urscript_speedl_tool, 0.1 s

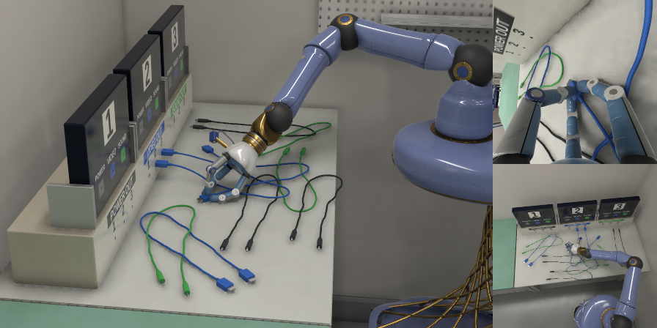R -82 831 1614, -65 59 -49, 47 81 35, 11, tips 0 -8 141, 15 3 145, -16 4 145. Base. Camera 1645, 0 42 91, 100 -1 0

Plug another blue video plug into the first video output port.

speedl(in_tool([0.000, 0.000, 0.000, 0.00, 0.00, 0.00]), a=5)
rq_move(255)
set_thumb([0.000, 0.000, 0.000])
set_index([0.000, 0.000, 0.000])
set_middle([0.000, 0.000, 0.000])
set_base([0.000, 0.000, 0.00])
